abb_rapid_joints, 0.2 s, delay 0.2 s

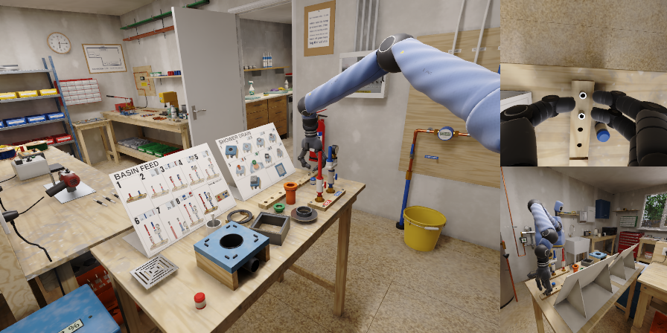R joints 14 114 -69 66 -52 41 -69, 173 -1146 42, -6 3 -100, -65 76 6, 24, tips 0 -24 159, 15 22 159, -15 23 160. Torso joints 637. Base. Camera 639 89 560, -10 -93 -35, -99 14 -7
MoveAbsJ [14.3,114.0,-68.9,65.9,-51.9,40.8,-68.8], vmax, fine, tool0;
g_MoveTo 24.1;
Set_thumb [0.0,-24.2,158.7];
Set_index [15.2,22.4,159.5];
Set_middle [-15.2,22.6,159.8];
Set_torso [637.4];
Set_base [0.0,0.0,0.0];

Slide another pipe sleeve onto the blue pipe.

MoveAbsJ [14.9,112.8,-69.8,65.7,-50.9,39.9,-68.2], vmax, fine, tool0;
g_MoveTo 24.0;
Set_thumb [0.0,-24.4,158.6];
Set_index [15.2,22.7,159.6];
Set_middle [-15.2,22.8,159.8];
